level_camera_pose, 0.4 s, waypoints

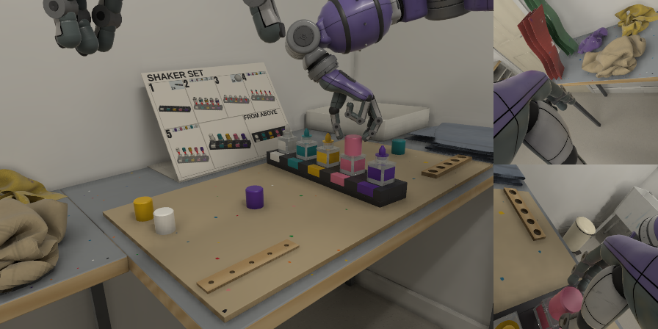R 217 189 789, 0 100 0, 94 0 -33, 37, tips 14 20 124, 24 73 125, 6 73 125, -10 43 56. L -43 -13 257, 0 100 0, 98 0 -20, 96, tips 15 12 123, 21 -106 124, 4 -106 125, -13 -107 122. Base. Camera 318, -2 30 95, 100 5 0
R554547447500600500594500467037t500500500i500500500m500500500r500500500 L489497314500600500598500480096t500500500i500500500m500500500r500500500 B500500500

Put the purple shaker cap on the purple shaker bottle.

R554536447500600500594499467048t500495500i500505500m500506500r500498510
